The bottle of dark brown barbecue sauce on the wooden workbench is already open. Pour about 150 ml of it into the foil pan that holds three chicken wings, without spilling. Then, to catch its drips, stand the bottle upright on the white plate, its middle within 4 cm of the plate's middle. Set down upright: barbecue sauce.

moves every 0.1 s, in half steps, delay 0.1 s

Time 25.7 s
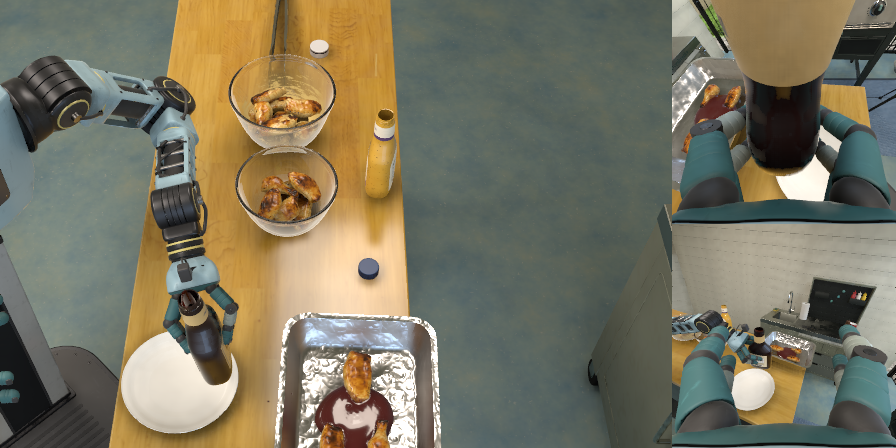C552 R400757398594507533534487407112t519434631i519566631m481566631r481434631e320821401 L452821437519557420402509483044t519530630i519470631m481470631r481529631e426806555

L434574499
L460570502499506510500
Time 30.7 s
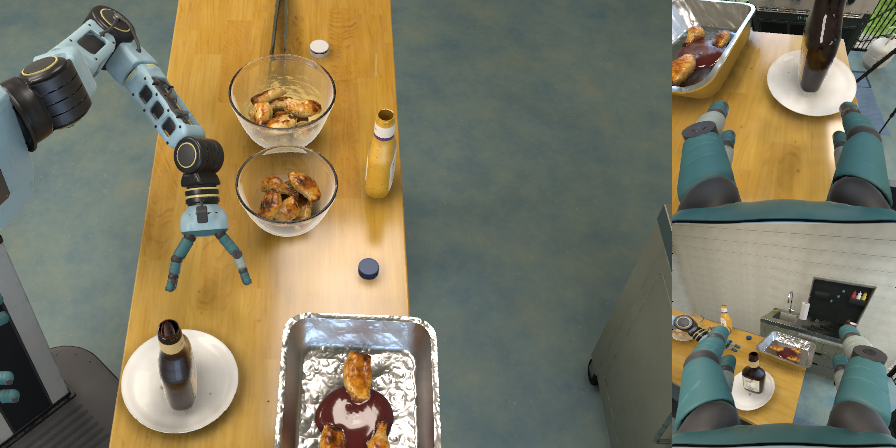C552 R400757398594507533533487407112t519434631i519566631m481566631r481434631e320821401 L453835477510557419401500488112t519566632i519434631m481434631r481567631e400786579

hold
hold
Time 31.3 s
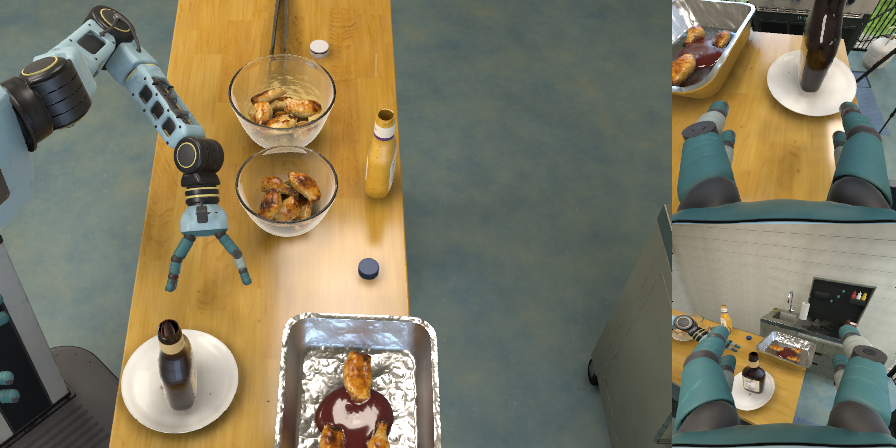C552 R400757398594507533533487407112t519434631i519566631m481566631r481434631e320821401 L453835477510557419401500488112t519566632i519434631m481434631r481567631e400786579

hold
hold
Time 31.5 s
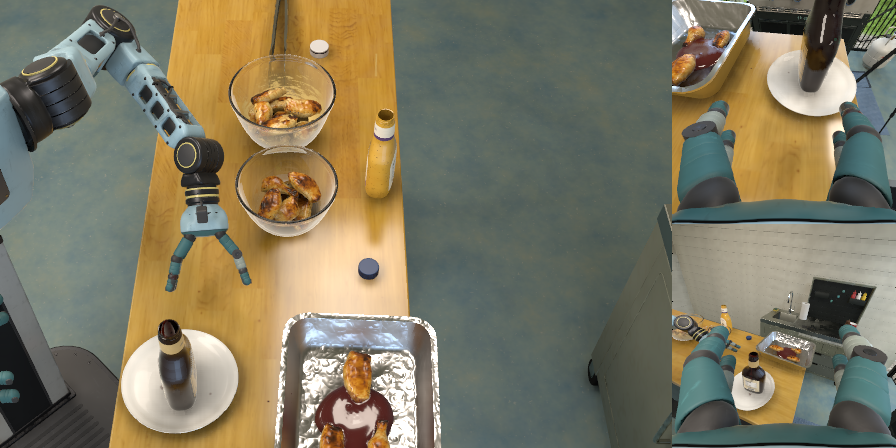C552 R400757398594507533533487407112t519434631i519566631m481566631r481434631e320821401 L453835477510557419401500488112t519566632i519434631m481434631r481567631e400786579

hold
hold
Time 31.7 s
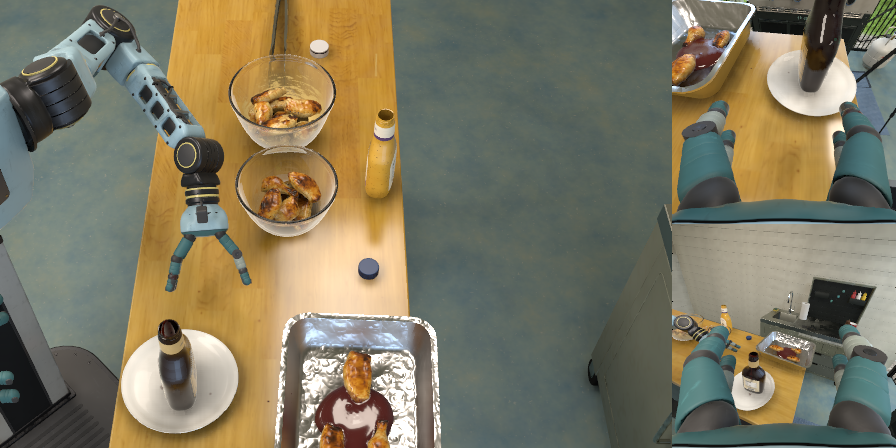C552 R400757398594507533533487407112t519434631i519566631m481566631r481434631e320821401 L453835477510557419401500488112t519566632i519434631m481434631r481567631e400786579

hold
hold
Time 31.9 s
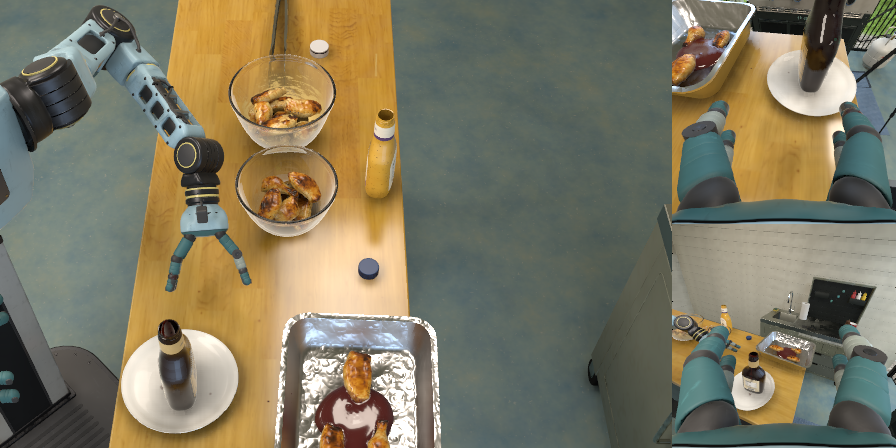C552 R400757398594507533533487407112t519434631i519566631m481566631r481434631e320821401 L453835477510557419401500488112t519566632i519434631m481434631r481567631e400786579

done
